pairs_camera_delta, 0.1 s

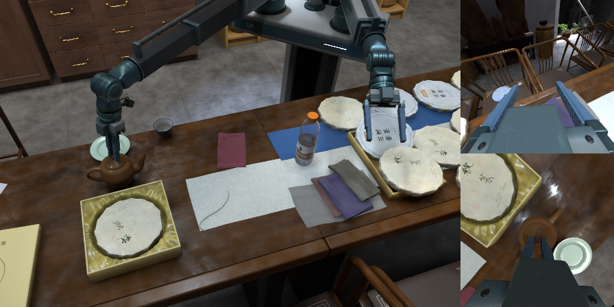R -362 5 1188, -10 78 61, -81 -42 41, 14. L 430 -45 1053, -5 95 -30, -100 -4 4, 80. Camera 982, 0 -69 -73

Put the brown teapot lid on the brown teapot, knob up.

R: rotation rx=+0.1 ry=+0.0 rz=+0.0 grip=+18 | L: position x=+0 y=+0 z=+0
